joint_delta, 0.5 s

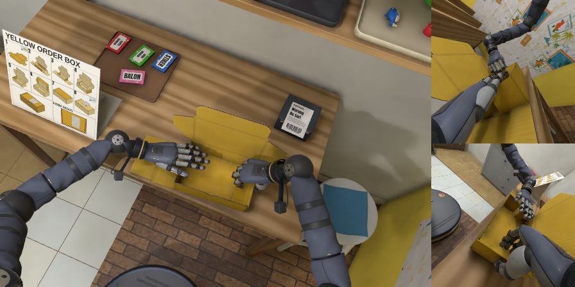R joints 58 34 -59 79 90 -79 -59, 548 -140 856, 1 -9 -100, -8 99 -9, 30, tips 16 27 123, 21 70 124, 4 73 125, -13 69 122, -28 71 109. L joints 31 35 -44 80 116 -51 -74, 525 75 807, 5 -57 -82, -26 78 -57, 29, tips 55 -104 74, 27 -144 97, 5 -153 102, -17 -145 98, -39 -123 85. Torso joints 676. Base. Camera 223 -83 1812, 40 9 -91, 38 -92 8

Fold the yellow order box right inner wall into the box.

R489506503476515508464493t500504500i500497500m500497500r500499500l500497500 L503491491473498491509501t502502501i500500500m500500500r500500500l497509508 T499 B500500500
